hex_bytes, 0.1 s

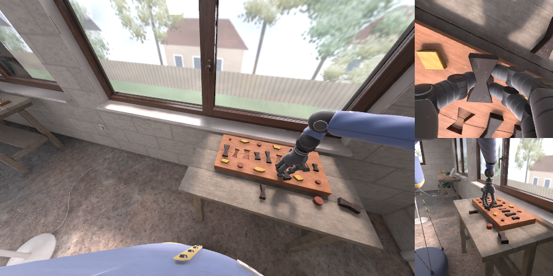R 436 692 415, -1 100 -1, -100 -1 -9, 16, tips 0 -21 176, 15 19 178, -15 17 178. Base. Camera 790, 0 71 71, 100 1 0

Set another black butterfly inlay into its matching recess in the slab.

6A27C581B7F47FC923FD7800800800800800800800800800800800800
